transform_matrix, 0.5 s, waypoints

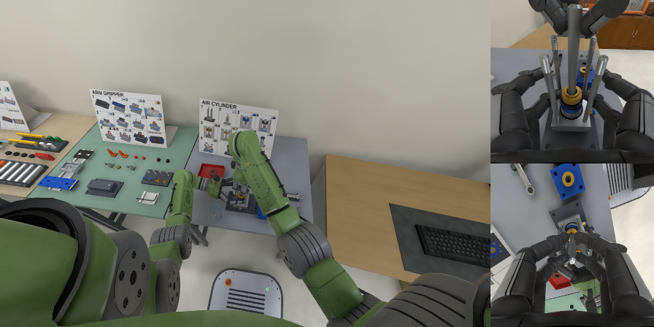R 453 64 183, 0 0 -100, -94 35 0, 5, tips 18 -11 146, 18 10 146, -18 13 147, -18 -13 147. L 459 83 99, 0 -97 -26, -100 0 0, 73, tips 18 44 147, 18 -44 147, -18 -22 147, -18 21 147. Base. Camera 106 12 827, 58 8 -81, 14 -99 0
right matrix: -0.349 -0.937 -0.004 0.453 -0.937 0.349 -0.003 0.064 0.004 0.002 -1.000 0.183; gripper: 0.005; thumb: 0.018 -0.011 0.146; index: 0.018 0.010 0.146; middle: -0.018 0.013 0.147; ring: -0.018 -0.013 0.147
left matrix: 0.002 -1.000 0.000 0.459 -0.259 -0.001 -0.966 0.083 0.966 0.002 -0.259 0.099; gripper: 0.073; thumb: 0.018 0.044 0.147; index: 0.018 -0.044 0.147; middle: -0.018 -0.022 0.147; ring: -0.018 0.021 0.147
base: 0.000 0.000 0.000

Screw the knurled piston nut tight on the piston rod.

right matrix: 0.578 -0.816 -0.001 0.469 -0.816 -0.578 0.002 0.066 -0.002 0.000 -1.000 0.183; thumb: 0.018 -0.011 0.147; index: 0.018 0.011 0.146; middle: -0.018 0.007 0.145; ring: -0.018 -0.008 0.146
left matrix: 0.002 -1.000 0.000 0.459 -0.260 0.000 -0.966 0.083 0.966 0.002 -0.260 0.099; index: 0.018 -0.045 0.147; middle: -0.018 -0.014 0.145; ring: -0.018 0.013 0.144
